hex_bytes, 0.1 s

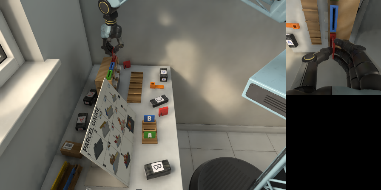R -180 567 1037, -6 98 18, -100 -7 5, 0, tips 0 -12 175, 30 9 178, 0 10 178, -30 10 178. Base. Camera 840, 0 67 74, 100 0 0

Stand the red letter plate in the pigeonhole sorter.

8077F881A800800800FFF800800800800800800800800800800800800800800800
